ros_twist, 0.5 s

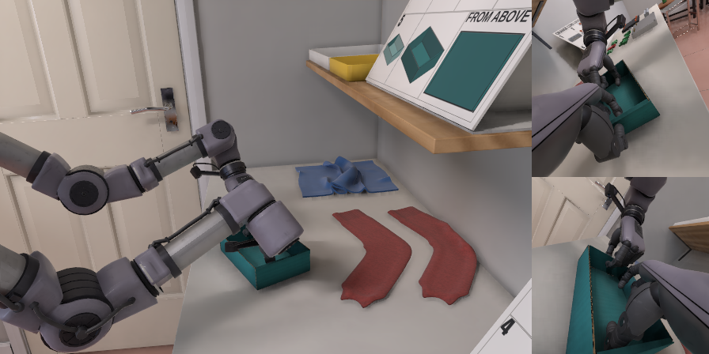R 617 -57 19, 17 30 -94, 44 83 34, 41, tips 16 8 114, 24 84 119, 5 44 74, -11 40 66, -27 38 59. L 611 53 25, 1 -4 -100, -9 100 -4, 0, tips 16 -38 105, 22 -55 110, 5 -45 63, -12 -41 59, -27 -38 54. Base. Camera 264 -751 490, 42 84 -35, 88 -47 -6

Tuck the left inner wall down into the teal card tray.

right_twist: {linear: {x: 0.000, y: 0.000, z: 0.000}, angular: {x: 0.00, y: 0.00, z: 0.00}}
right_gripper: {position: 0.052}
right_thumb: {thumb_x: 0.000, thumb_y: 0.000, thumb_z: 0.000}
right_index: {index_x: 0.000, index_y: 0.000, index_z: 0.000}
right_middle: {middle_x: 0.000, middle_y: 0.000, middle_z: 0.000}
right_ring: {ring_x: 0.000, ring_y: 0.000, ring_z: 0.000}
right_little: {little_x: 0.000, little_y: 0.000, little_z: 0.000}
left_twist: {linear: {x: 0.000, y: 0.000, z: -0.004}, angular: {x: 0.00, y: 0.00, z: 0.00}}
left_gripper: {position: 0.000}
left_thumb: {thumb_x: 0.000, thumb_y: 0.000, thumb_z: 0.000}
left_index: {index_x: 0.000, index_y: 0.003, index_z: -0.001}
left_middle: {middle_x: 0.000, middle_y: 0.000, middle_z: 0.000}
left_ring: {ring_x: 0.000, ring_y: -0.004, ring_z: -0.006}
left_little: {little_x: -0.001, little_y: -0.003, little_z: -0.005}
cmd_vel: {linear: {x: 0.000, y: 0.000}, angular: {z: 0.000}}
